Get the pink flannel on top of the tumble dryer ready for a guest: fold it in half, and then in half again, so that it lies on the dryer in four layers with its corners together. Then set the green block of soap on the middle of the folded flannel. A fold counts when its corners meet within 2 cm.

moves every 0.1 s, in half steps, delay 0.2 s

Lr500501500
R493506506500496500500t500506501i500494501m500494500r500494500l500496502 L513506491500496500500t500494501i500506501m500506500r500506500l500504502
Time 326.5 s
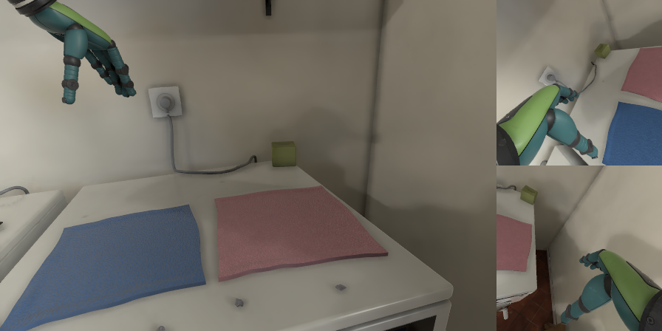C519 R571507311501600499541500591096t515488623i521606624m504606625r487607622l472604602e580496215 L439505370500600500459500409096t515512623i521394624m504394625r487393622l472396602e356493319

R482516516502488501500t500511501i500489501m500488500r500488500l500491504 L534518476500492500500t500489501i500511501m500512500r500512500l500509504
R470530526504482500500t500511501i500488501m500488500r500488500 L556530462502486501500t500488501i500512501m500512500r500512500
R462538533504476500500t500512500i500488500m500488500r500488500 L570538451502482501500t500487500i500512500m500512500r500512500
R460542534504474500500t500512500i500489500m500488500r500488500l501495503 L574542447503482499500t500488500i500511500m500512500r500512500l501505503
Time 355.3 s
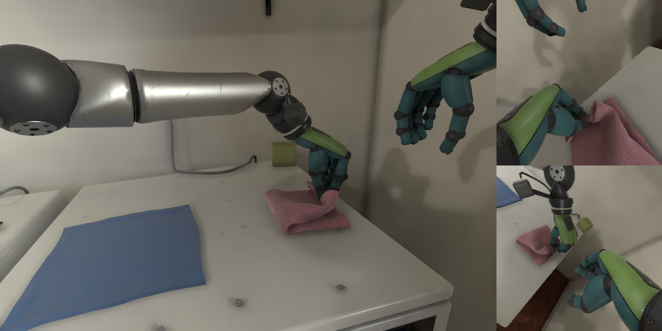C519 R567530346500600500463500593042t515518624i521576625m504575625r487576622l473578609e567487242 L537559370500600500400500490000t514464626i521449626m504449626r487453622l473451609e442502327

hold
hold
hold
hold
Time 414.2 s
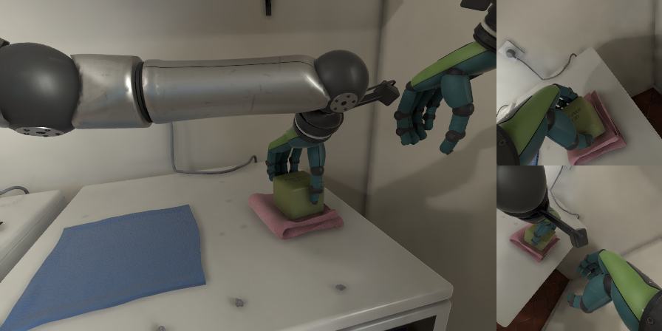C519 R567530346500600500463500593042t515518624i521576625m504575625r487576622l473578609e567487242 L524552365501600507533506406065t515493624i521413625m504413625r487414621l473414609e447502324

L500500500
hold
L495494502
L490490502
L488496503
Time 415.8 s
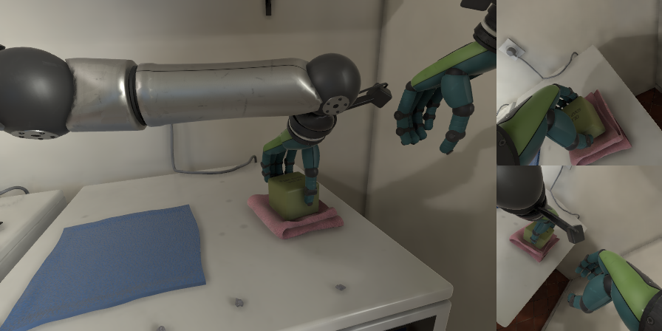C519 R567530346500600500463500593042t515518624i521576625m504575625r487576622l473578609e567487242 L522553365501600507534506406066t515494624i521413625m504413625r487414621l473414609e445503325

L500502500t500501500i500497500m500497500r500497500
Lt500502500i500497500m500497500r500497500l500498500
Lt500508500i500492500m500492500r500491500l500493497
Lt500510500i500491500m500491500r500489500l501491496
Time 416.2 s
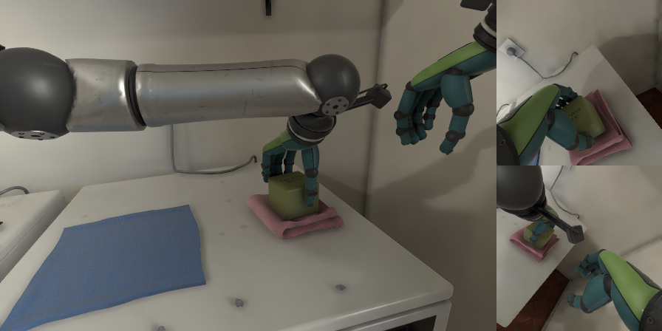C519 R567530346500600500463500593042t515518624i521576625m504575625r487576622l473578609e567487242 L522553365501600507534506406070t515496624i521411625m504411625r487412621l473411609e444503325

Lm500493500l500493497
Lt500503500l499493497
hold
Ll499498499
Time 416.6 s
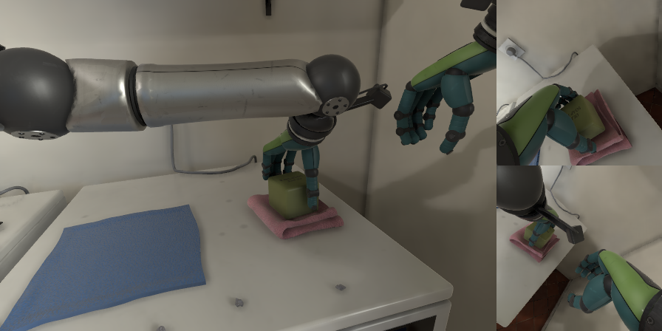C519 R567530346500600500463500593042t515518624i521576625m504575625r487576622l473578609e567487242 L522553365501600507534506406090t515506624i521401625m504401625r487400621l473403606e445503325

L500494500
L500484500e499486506
L500468500
L500450500
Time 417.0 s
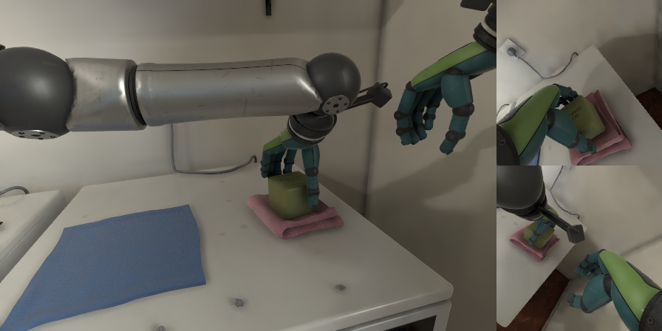C519 R567530346500600500463500593042t515518624i521576625m504575625r487576622l473578609e567487242 L522552365501600507534506406090t515506624i521400625m504401625r487400621l472400605e445503325

L496434498
L486424496
L470422493
L451426488e454472527
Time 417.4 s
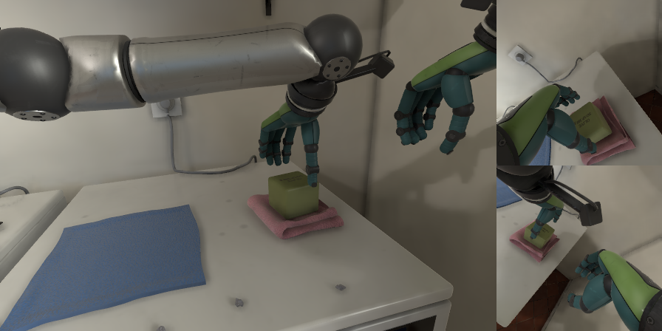C519 R567530346500600500463500593042t515518624i521576625m504575625r487576622l473578609e567487242 L521540365501600507534506406090t515506624i521400625m504401625r487400621l472400605e444498327

L438436482
L430448480
L422458478e427468527
L414466477e415446530
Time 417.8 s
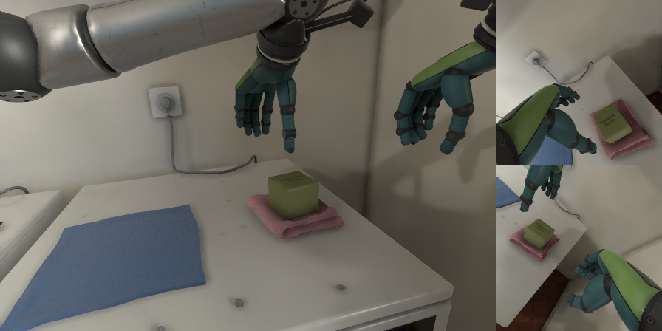C519 R567530346500600500463500593042t515518624i521576625m504575625r487576622l473578609e567487242 L510525362502600508534507406090t515506624i521400625m504401625r487400621l472400605e435493332

L414474477499500502500e416440524
L424486477e426448516
L448496484e449462509
L477500493
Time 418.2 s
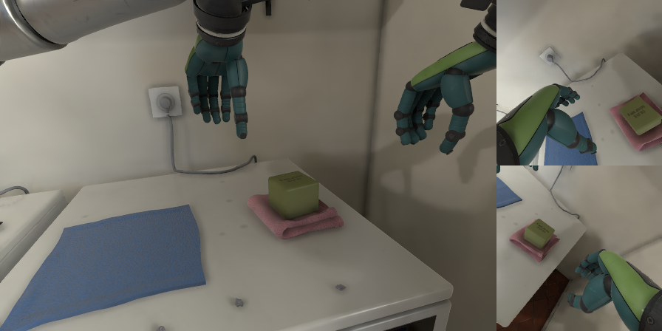C519 R567530346500600500463500593042t515518624i521576625m504575625r487576622l473578609e567487242 L492518357502600508534507406090t515506624i521400625m504401625r487400621l472400605e418484338

hold
hold
hold
hold
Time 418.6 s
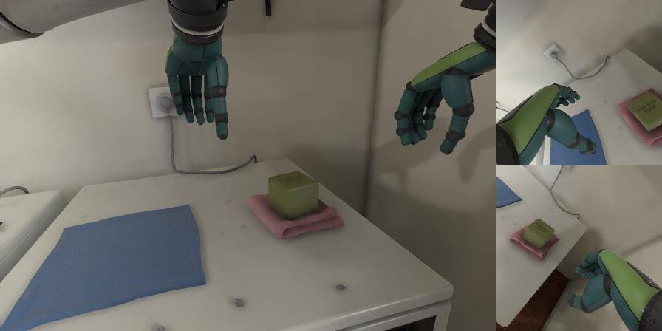C519 R567530346500600500463500593042t515518624i521576625m504575625r487576622l473578609e567487242 L488518355501600507534507406090t515506624i521400625m504401625r487400621l472400605e411479339

hold
hold
hold
hold
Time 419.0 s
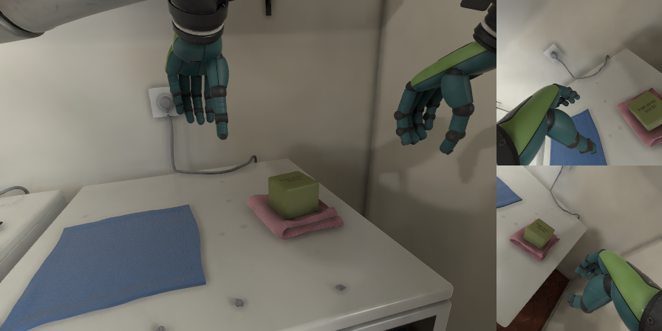C519 R567530346500600500463500593042t515518624i521576625m504575625r487576622l473578609e567487242 L488518355501600507534507406090t515506624i521400625m504401625r487400621l472400605e411479339

hold
hold
hold
hold
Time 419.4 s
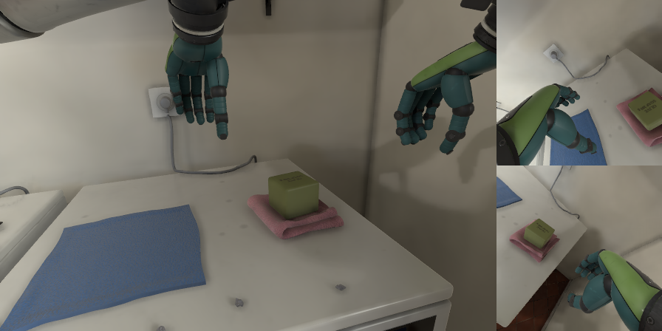C519 R567530346500600500463500593042t515518624i521576625m504575625r487576622l473578609e567487242 L488518355501600507534506406090t515506624i521400625m504401625r487400621l472400605e411479339

done
